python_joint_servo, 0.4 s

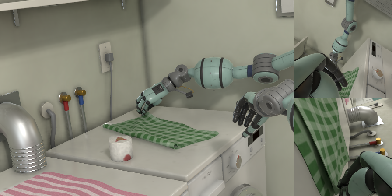R joints 39 56 -12 45 84 -39 -92, 625 -731 25, 44 -52 -74, 84 53 13, 0, tips 12 47 123, 22 47 125, 7 53 127, -13 47 122. L joints 67 33 -73 111 95 -36 -51, 464 -81 125, 29 -50 -81, 32 85 -41, 25, tips 15 -27 124, 21 -67 125, 4 -66 125, -13 -67 122. Torso joints 377. Camera 893 966 501, -16 -96 -24, -98 19 -10
right.servo_j([0.673, 0.985, -0.203, 0.779, 1.471, -0.687, -1.597])
right.gripper.move(0.000)
right.move_thumb(0.012, 0.047, 0.123)
right.move_index(0.022, 0.047, 0.125)
right.move_middle(0.007, 0.053, 0.127)
right.move_ring(-0.013, 0.047, 0.122)
left.servo_j([1.172, 0.584, -1.276, 1.941, 1.659, -0.635, -0.887])
left.gripper.move(0.025)
left.move_thumb(0.015, -0.027, 0.124)
left.move_index(0.021, -0.067, 0.125)
left.move_middle(0.004, -0.066, 0.125)
left.move_ring(-0.013, -0.067, 0.122)
torso.move(0.377)

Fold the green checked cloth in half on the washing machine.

right.servo_j([0.633, 0.977, -0.154, 0.775, 1.531, -0.673, -1.659])
right.move_thumb(0.020, 0.080, 0.105)
right.move_index(0.018, 0.026, 0.114)
right.move_middle(0.005, 0.038, 0.119)
left.servo_j([1.172, 0.584, -1.276, 1.941, 1.658, -0.635, -0.886])
left.move_middle(0.004, -0.067, 0.125)
